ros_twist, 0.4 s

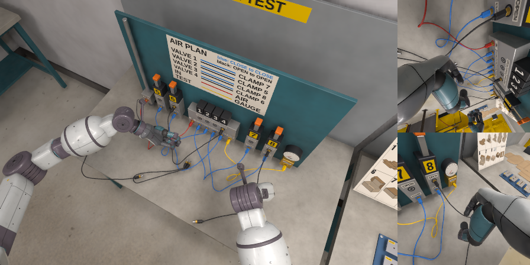R 791 -313 945, 11 35 -93, 53 -81 -25, 8, tips 24 38 133, 26 79 135, 9 54 93. L 830 35 977, 21 -98 -4, 0 -4 100, 8, tips 24 -38 133, 26 -79 135, 9 -54 93. Base. Camera 467 -288 1949, 40 25 -88, 48 -87 -3

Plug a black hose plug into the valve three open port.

right_twist: {linear: {x: -0.100, y: 0.031, z: -0.027}, angular: {x: -0.08, y: -0.16, z: 0.56}}
right_gripper: {position: 0.009}
right_thumb: {thumb_x: 0.000, thumb_y: 0.000, thumb_z: 0.000}
right_index: {index_x: 0.000, index_y: 0.000, index_z: 0.000}
right_middle: {middle_x: 0.000, middle_y: 0.000, middle_z: 0.000}
left_twist: {linear: {x: -0.001, y: 0.073, z: -0.001}, angular: {x: 0.00, y: 0.00, z: -0.01}}
left_gripper: {position: 0.008}
left_thumb: {thumb_x: 0.000, thumb_y: 0.000, thumb_z: 0.000}
left_index: {index_x: 0.000, index_y: 0.000, index_z: 0.000}
left_middle: {middle_x: 0.000, middle_y: 0.000, middle_z: 0.000}
cmd_vel: {linear: {x: 0.000, y: 0.000}, angular: {z: 0.000}}
